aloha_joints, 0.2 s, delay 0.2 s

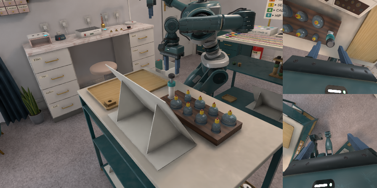R joints 113 52 -77 105 -67 115 -120, 389 -235 337, 0 0 -100, 0 -100 0, 110. L joints 71 122 -67 116 -78 92 -136, 207 542 192, 0 0 -100, 74 -67 0, 57. Torso joints 335. Base. Camera 185 1397 558, 18 -85 -50, -98 -16 -9
[1.238, 2.137, -1.165, 2.021, -1.356, 1.603, -2.381, 0.52, 1.965, 0.903, -1.350, 1.838, -1.162, 2.000, -2.088, 1.00, 0.335, 0.000, 0.000, 0.000]

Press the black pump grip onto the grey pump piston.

[1.216, 2.191, -0.967, 2.102, -1.231, 1.729, -2.304, 0.52, 1.964, 0.904, -1.350, 1.840, -1.164, 1.999, -2.088, 1.00, 0.335, 0.000, 0.000, 0.000]
